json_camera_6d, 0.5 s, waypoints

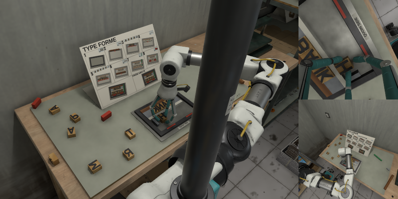R 65 86 1129, -6 74 67, -37 60 -70, 32, tips 0 -23 200, 18 10 200, -20 12 199. Base. Camera 854, 5 -74 -67
{"arm": {"position": [0.065, 0.086, 1.129], "rotation": [0.925, 0.292, -0.242, -0.374, 0.603, -0.705], "gripper": 0.032, "thumb": [0.000, -0.023, 0.200], "index": [0.018, 0.010, 0.200], "middle": [-0.020, 0.012, 0.199]}, "base": [0.000, 0.000, 0.000]}

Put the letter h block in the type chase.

{"arm": {"position": [0.065, 0.086, 1.129], "rotation": [0.925, 0.292, -0.241, -0.374, 0.603, -0.705], "gripper": 0.036, "thumb": [0.000, -0.026, 0.200], "index": [0.020, 0.011, 0.200], "middle": [-0.022, 0.013, 0.200]}, "base": [0.000, 0.000, 0.000]}
